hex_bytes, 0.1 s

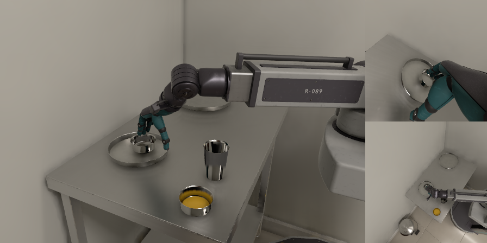R -87 429 769, -2 100 0, -71 -1 70, 93, tips 15 -10 122, 22 104 119, 4 105 123, -12 105 119, -29 101 98. Camera 519, 0 44 90, 100 0 0

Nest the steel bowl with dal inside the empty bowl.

8426D27FF804806860000800800800800800800800800800800800800800800800
